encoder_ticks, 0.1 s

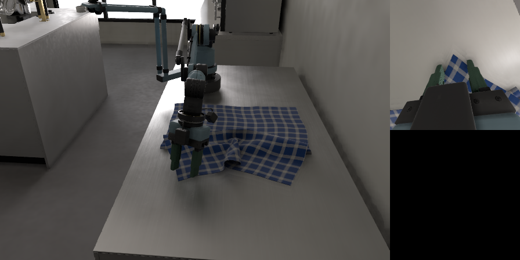R joints 43 74 101 -7 77 28, 447 -451 24, 9 -24 -97, -94 -33 0, 50. Camera 1011 -885 540, -67 56 -49, 64 77 0
2537,2887,3202,1968,2922,2370,50

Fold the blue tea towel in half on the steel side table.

2538,2897,3214,1969,2922,2368,50
